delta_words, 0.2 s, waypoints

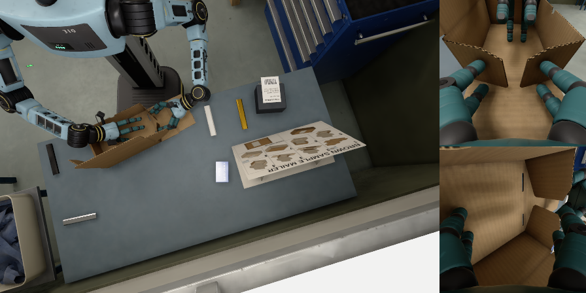R -372 1051 205, 60 76 25, 70 -65 29, 112, tips 19 -66 131, 19 66 131, -19 66 131, -19 -66 131. L -262 1065 251, -84 34 -42, -44 0 90, 69, tips 18 42 130, 19 -43 131, -19 -43 131, -19 43 131. Base. Camera 1110, 0 99 13, 100 0 0

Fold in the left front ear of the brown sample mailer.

R down 4 away 1 tipaway 0t500498500i500500500m500500500r500499500 L left 20 near 10 tipaway 0 open 1m500500500r500500500 B500500500
